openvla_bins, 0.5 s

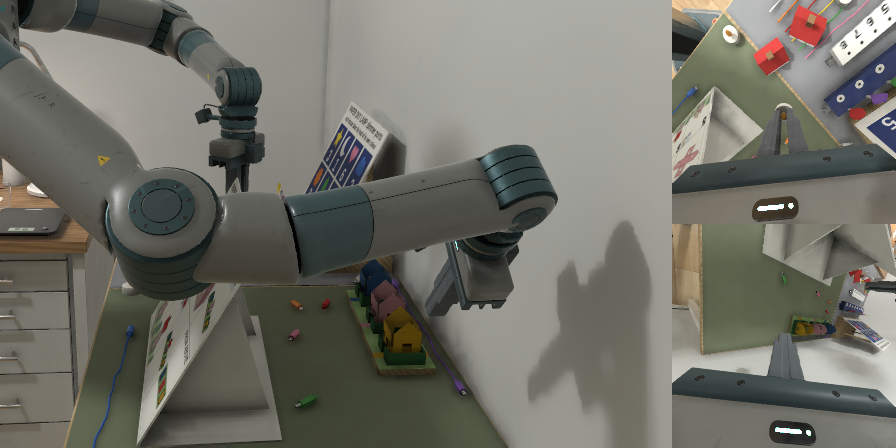R 127 102 1025, -19 53 83, -14 -85 51, 0. L -191 -5 1572, -5 96 29, 41 -25 88, 11. Base. Camera 1412, 5 -95 -29

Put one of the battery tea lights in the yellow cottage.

128 128 128 128 128 128 0 192 128 129 131 86 115 18 128 128 128
